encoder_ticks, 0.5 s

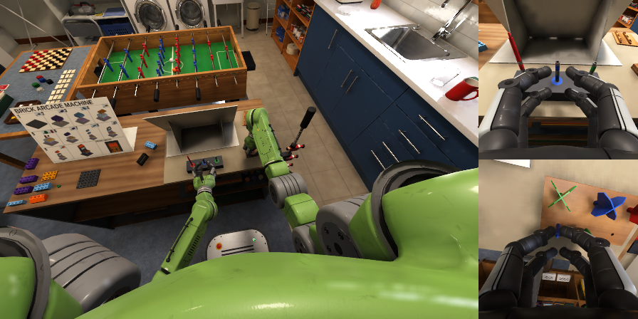R joints -5 -2 56 43 139 120 -140, 538 -159 817, 0 0 -100, 23 -97 0, 3, tips 19 -10 147, 18 9 147, -18 9 147, -18 -9 147. L joints -32 -38 24 97 106 41 -29, 481 101 842, 94 2 -34, 2 -100 0, 19, tips 19 18 147, 18 -18 147, -18 -18 147, -18 18 146. Torso joints 717. Base. Camera 97 -11 1546, 49 -8 -87, -16 -99 0
1992,2025,2689,2539,3626,3418,459,3,19,-10,147,18,9,147,-18,9,147,-18,-9,147,1685,1620,2324,3153,3252,2511,1719,19,19,18,147,18,-18,147,-18,-18,147,-18,18,146,717,0,0,2048

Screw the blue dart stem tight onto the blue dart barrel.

1992,2016,2714,2539,3610,3445,443,0,19,-3,145,18,-1,144,-18,0,144,-18,0,143,1685,1620,2324,3153,3252,2511,1719,19,19,18,147,18,-18,147,-18,-18,147,-18,18,147,717,0,0,2048
